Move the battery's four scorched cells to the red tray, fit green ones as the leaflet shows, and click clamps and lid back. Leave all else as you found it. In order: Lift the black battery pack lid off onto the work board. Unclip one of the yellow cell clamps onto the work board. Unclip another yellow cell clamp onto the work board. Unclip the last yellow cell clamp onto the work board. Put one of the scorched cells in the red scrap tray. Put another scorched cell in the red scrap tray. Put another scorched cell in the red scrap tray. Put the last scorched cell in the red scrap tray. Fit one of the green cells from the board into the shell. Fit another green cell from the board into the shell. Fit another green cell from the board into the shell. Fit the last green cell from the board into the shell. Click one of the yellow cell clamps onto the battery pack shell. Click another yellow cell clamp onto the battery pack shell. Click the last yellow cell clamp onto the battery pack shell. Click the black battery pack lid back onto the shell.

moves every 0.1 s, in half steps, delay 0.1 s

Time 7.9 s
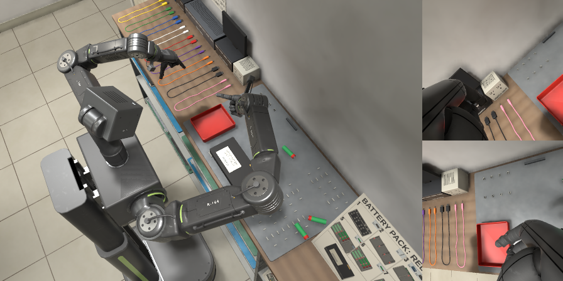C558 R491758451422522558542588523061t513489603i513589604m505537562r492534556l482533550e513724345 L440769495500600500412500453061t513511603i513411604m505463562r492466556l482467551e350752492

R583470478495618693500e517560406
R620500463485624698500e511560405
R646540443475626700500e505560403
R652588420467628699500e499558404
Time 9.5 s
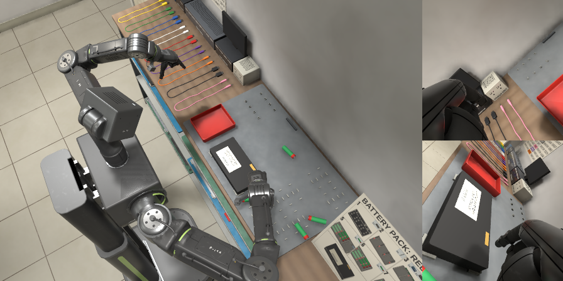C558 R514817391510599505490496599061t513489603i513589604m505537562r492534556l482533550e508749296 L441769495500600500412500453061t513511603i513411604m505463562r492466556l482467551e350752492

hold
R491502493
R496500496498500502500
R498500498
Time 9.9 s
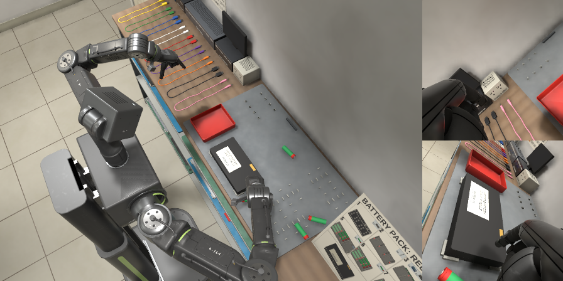C558 R510819387500600500496500600061t513489603i513589604m505537562r492534556l482533550e507749295 L441769495500600500412500453061t513511603i513411604m505463562r492466556l482467551e350752492

hold
hold
R494522498t500504501i500496501
R490544497t500510501i500490501
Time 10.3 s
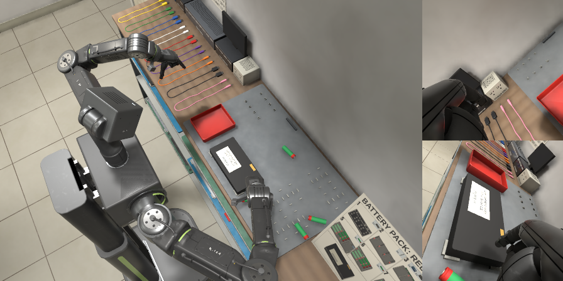C558 R510819387500600500496500600061t513489603i513589604m505537562r492534556l482533550e507749295 L441769495500600500412500453061t513511603i513411604m505463562r492466556l482467551e350752492

R486562497t500511501i500490501
R488562497502498500500t500513500i500488500
R490546497t500512500i500487500
Rt500512500i500487500
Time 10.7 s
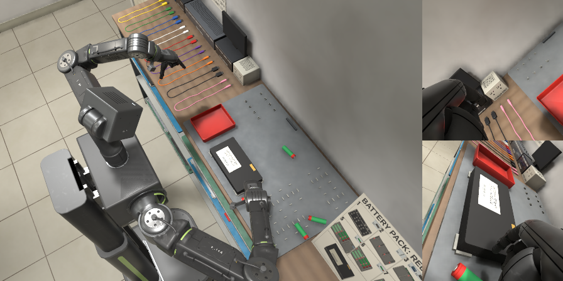C558 R508828387500600500496500600041t513503604i513575605m505537562r492534556l482533550e508753297 L441769495500600500412500453061t513511603i513411604m505463562r492466556l482467551e350752492

Rt500514500i500487500
Rt500512500i500489500
Ri500495500
Rt500501500i500496500
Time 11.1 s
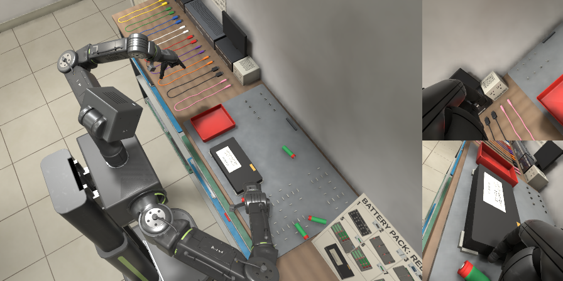C558 R508830387500600500495500600018t513518605i513560605m505537562r492534556l482533550e508754297 L441769495500600500412500453061t513511603i513411604m505463562r492466556l482467551e350752492

Ri500499500
Rt501509498i501489498m500500499r500500499l500500499
Rt500502500i499499500m499500500l500500501
R498498498t501510498i501491498m500500499l500500499
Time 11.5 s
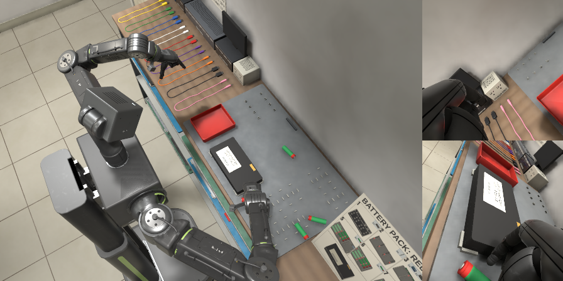C558 R508830387500600500495500600011t513522604i514554605m505537562r492534556l482533550e508754297 L441769495500600500412500453061t513511603i513411604m505463562r492466556l482467551e350752492

Rt499497501i499505501m500500501l500500501
hold
hold
R500512498500502500500
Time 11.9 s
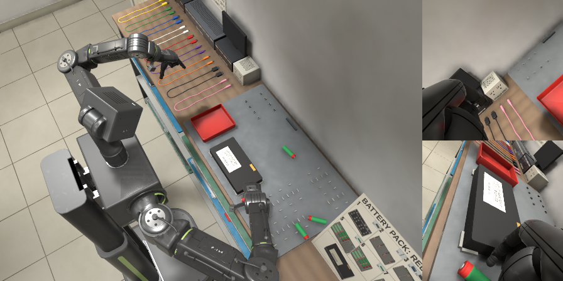C558 R508830387500600500495500600012t513522605i513557605m505536563r492534555l482533550e508754297 L441769495500600500412500453061t513511603i513411604m505463562r492466556l482467551e350752492

R502524500
R502534500
R502536500
R500526500
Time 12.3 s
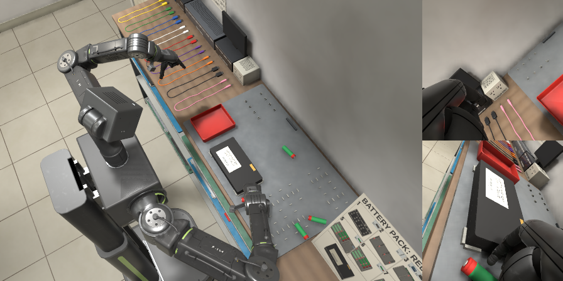C558 R508833387500600500496500600014t512521605i513558605m505537563r492534555l482533550e508756298 L441769495500600500412500453061t513511603i513411604m505463562r492466556l482467551e350752492

hold
hold
hold
R500500498
hold
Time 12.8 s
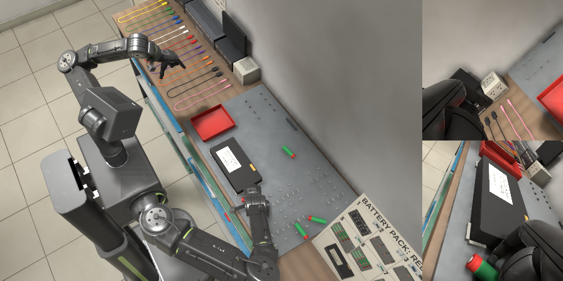C558 R508836387500600500496500600014t512521605i513558605m505537563r492534555l482533550e508757299 L441769495500600500412500453061t513511603i513411604m505463562r492466556l482467551e350752492

Rt500505500i500497500
Rt500507500i500495500
R498500498i500495500
Rt500506500i500495500
Rt500502499i500498499
Rt501506498i501494498m500500499l500500499
